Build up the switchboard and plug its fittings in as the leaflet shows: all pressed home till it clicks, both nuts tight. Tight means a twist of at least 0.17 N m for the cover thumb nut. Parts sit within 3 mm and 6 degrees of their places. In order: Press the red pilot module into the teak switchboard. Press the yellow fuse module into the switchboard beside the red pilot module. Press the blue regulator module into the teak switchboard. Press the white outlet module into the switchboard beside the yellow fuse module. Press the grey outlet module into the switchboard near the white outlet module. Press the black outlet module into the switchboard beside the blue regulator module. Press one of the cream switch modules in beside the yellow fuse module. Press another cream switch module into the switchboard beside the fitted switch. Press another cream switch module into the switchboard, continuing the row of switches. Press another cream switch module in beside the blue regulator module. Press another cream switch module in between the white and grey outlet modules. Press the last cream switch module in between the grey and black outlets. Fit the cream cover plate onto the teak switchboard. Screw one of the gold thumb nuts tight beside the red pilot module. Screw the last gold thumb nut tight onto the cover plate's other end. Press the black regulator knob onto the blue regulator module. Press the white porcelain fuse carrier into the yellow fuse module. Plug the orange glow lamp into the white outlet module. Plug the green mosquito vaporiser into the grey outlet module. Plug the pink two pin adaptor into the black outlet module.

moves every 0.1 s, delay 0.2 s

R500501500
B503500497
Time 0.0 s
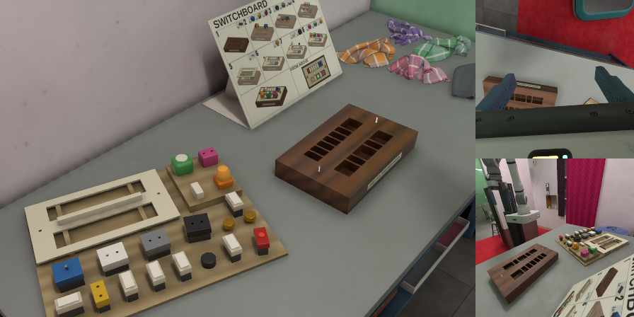C539 R609619422500600500458500409110e610523338

B510500489
B519500477
B529499462
R500505501 B538499448
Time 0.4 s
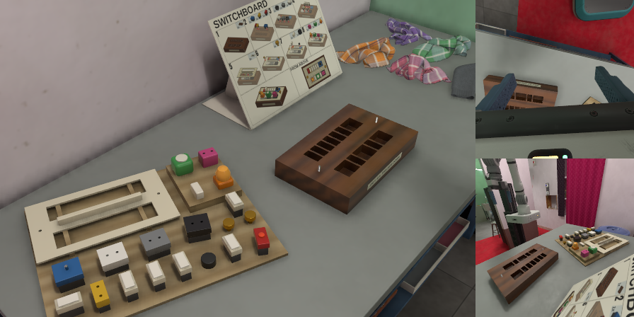C539 R607619424500600500457500410110e607523340

B545498436
B550497427
R500504501 B552496420
B553495415
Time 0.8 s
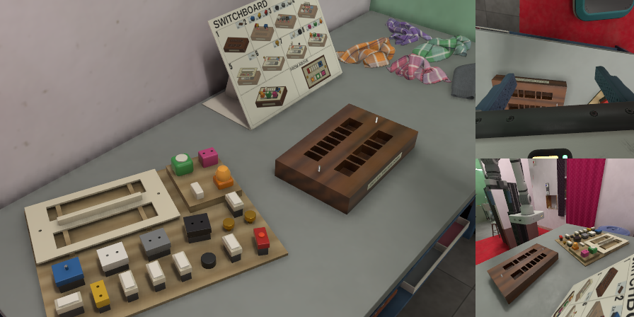C539 R606619432500600500449500414110e599523346

B552494415
B547494422
B541494430
B534492446
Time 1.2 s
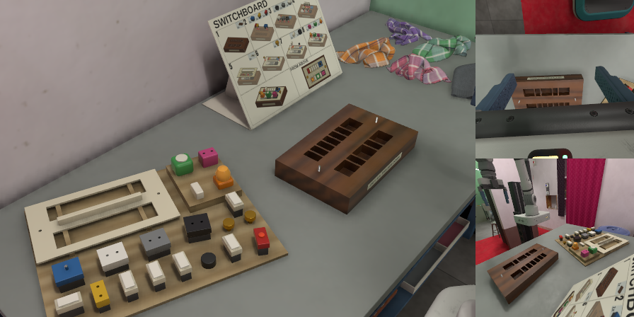C539 R607619443500600500436500423110e587523359

B524491466
B512491485
R499502497
hold
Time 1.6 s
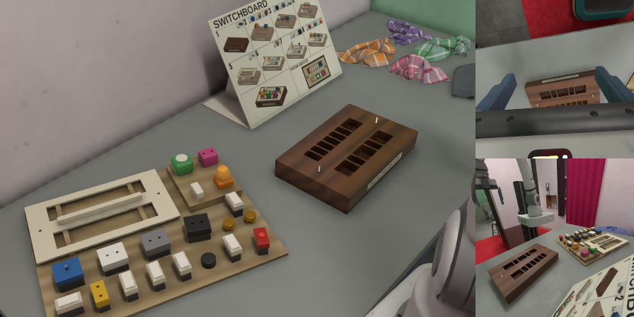C539 R614620447500600500425500434110e581523369

hold
hold
hold
hold
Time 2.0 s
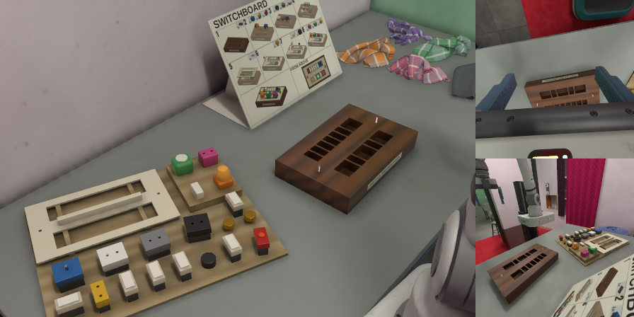C539 R613619447500600500425500433110e581523369

R492498497500498500500 B500500500
R482497495500495500460
R469505493500492500460
R460519492500489500460
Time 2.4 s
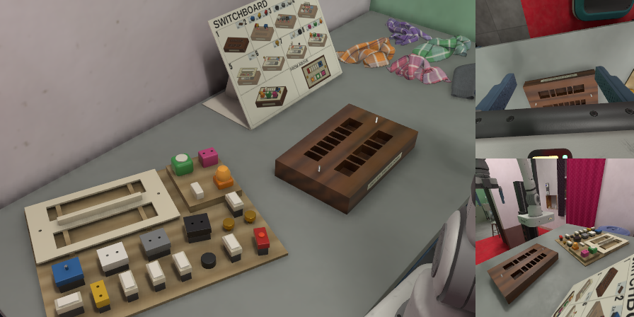C539 R611618446500600500427500432110e580522368

R455529491500488500460
R453533490500487500460
R453534489500487501500
R454534489500487501500
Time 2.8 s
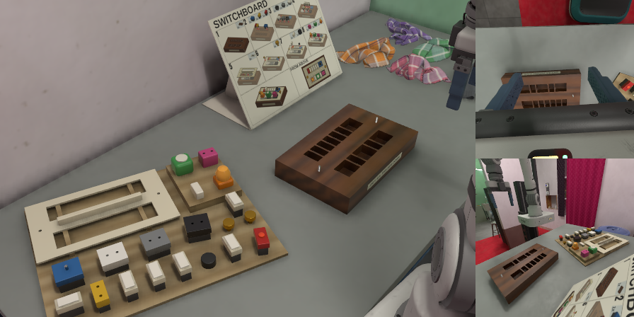C539 R593626442501600500439501420082e575521364

R453536489500487501500
R453537489500486500500
R453536490500486500500
R453534490500487501500
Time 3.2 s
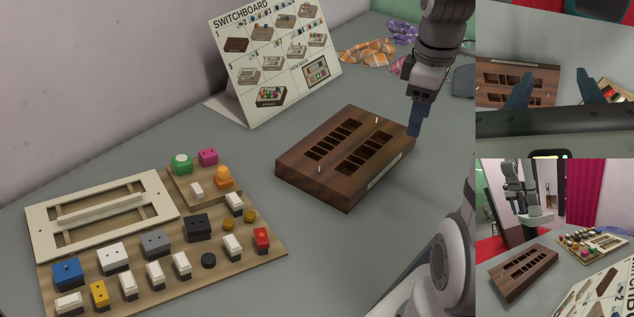C539 R574639438500600500455500410060e571522367

R454534489500487501500
R455535489500487501500
R454535490500486501500
R452535490500487501500
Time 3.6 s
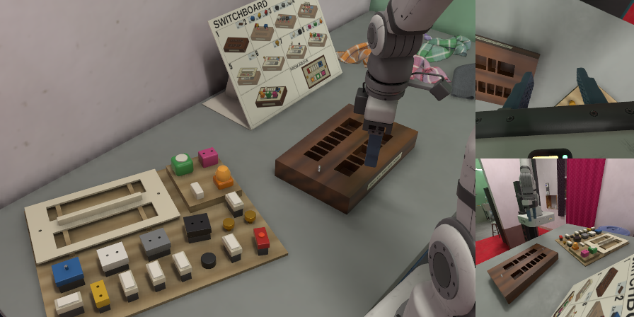C539 R558650434501600500471500404060e568523371

R450535490500487501500
R450535490500487501500
R451536491500486501500
R452536491500486501500
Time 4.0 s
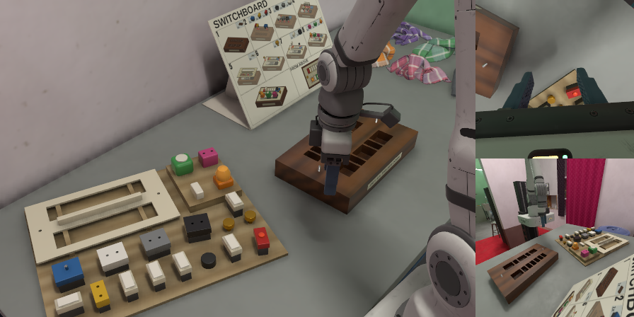C539 R538662430500600500489500401060e558527381

R455537490500487501500
R458536489500488500500
R465534491500490500500
R471530494501492501500
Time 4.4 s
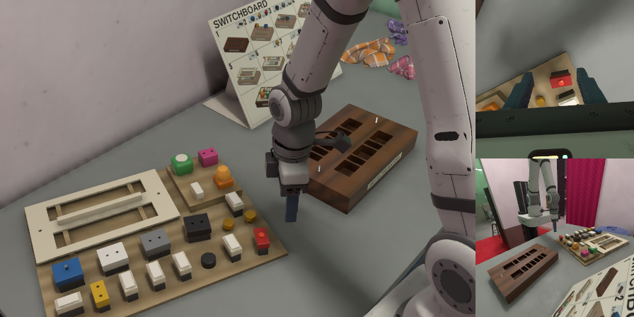C539 R518677425500600500510500400060e540536391

R482524497500495501500
R490518498500498501500
R496512499
hold
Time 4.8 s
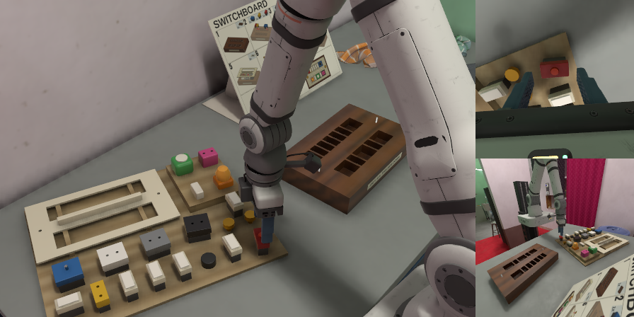C539 R509686423500600500518500402060e531542395

hold
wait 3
R500506501
R500507501
hold
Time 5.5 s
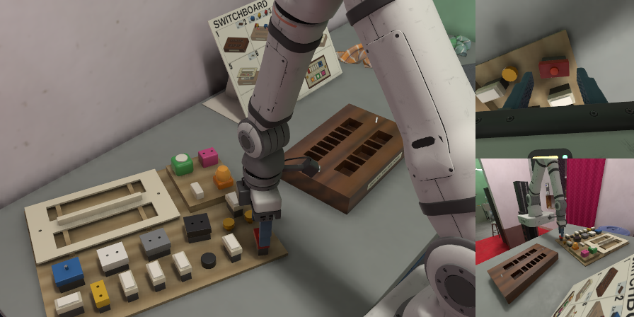C539 R509687423500600500518500402060e531543396

hold
hold
R501510499
R502516499
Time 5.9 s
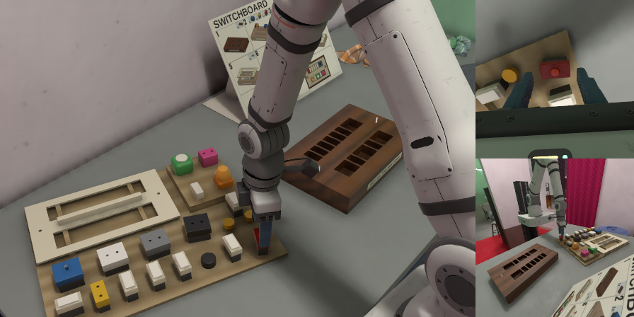C539 R509687423500600500518500402060e530543396

R502518500
R501515501
R500510500
hold
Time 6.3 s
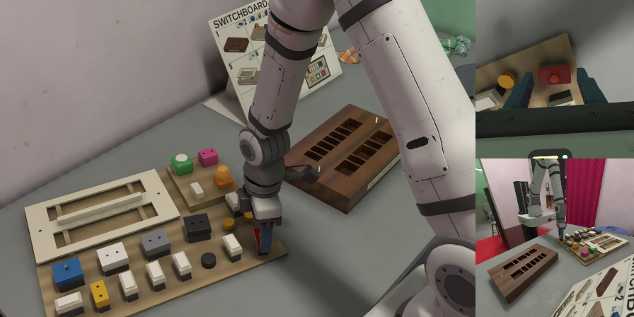C539 R509692423500600500518500402060e528547399

hold
R500504500500499500473
hold
hold
hold
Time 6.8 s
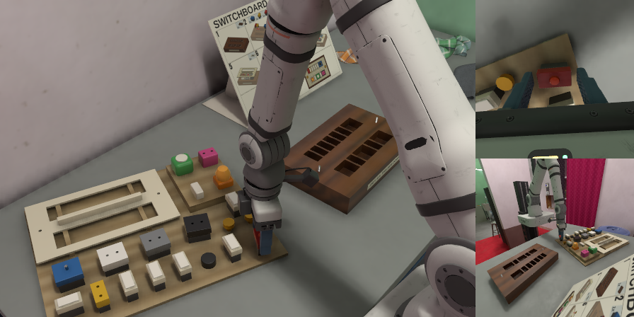C539 R509693423500600500518500402060e528547400

hold
hold
hold
hold
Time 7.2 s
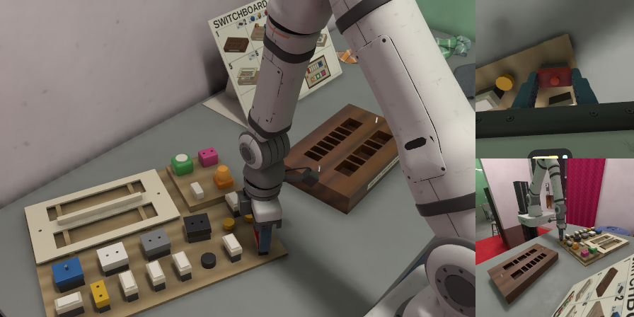C539 R509693423500600500518500402044e528547400

R501493502500498500500
R503481505500496500500
R508472514500492500500
R514471524500489500500
R519477536500487500500
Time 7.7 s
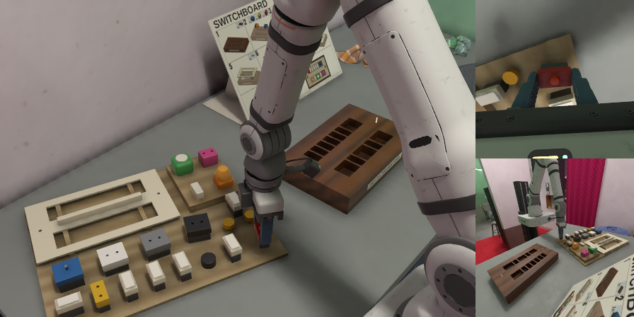C539 R511685425500600500524500403044e533542396

R524486543500486500500
R526494547500486500500
R526499548500486500500
R526502548501485500500
